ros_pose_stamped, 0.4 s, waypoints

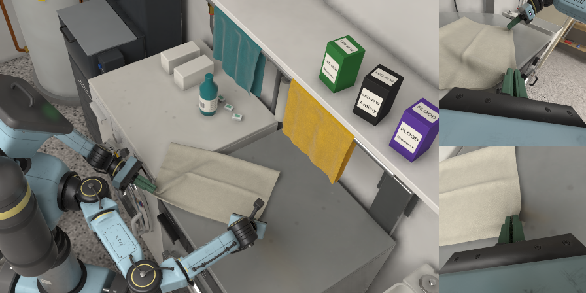R 128 -715 32, 67 -7 -74, -10 -100 0, 4. L 171 -363 38, -22 -93 -28, -97 23 -1, 3. Camera -727 -746 1422, 63 11 -77, 21 -98 3
right_pose: {position: {x: 0.1279, y: -0.7146, z: 0.0323}, orientation: {x: 0.932, y: -0.046, z: 0.360, w: 0.019}}
right_gripper: {position: 0.0037}
left_pose: {position: {x: 0.1713, y: -0.3632, z: 0.0379}, orientation: {x: 0.495, y: -0.629, z: 0.374, w: 0.468}}
left_gripper: {position: 0.0031}

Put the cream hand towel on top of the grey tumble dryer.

right_pose: {position: {x: 0.1297, y: -0.7149, z: 0.0283}, orientation: {x: 0.932, y: -0.050, z: 0.360, w: 0.020}}
right_gripper: {position: 0.0055}
left_pose: {position: {x: 0.1734, y: -0.3630, z: 0.0357}, orientation: {x: 0.495, y: -0.629, z: 0.373, w: 0.468}}
left_gripper: {position: 0.0045}
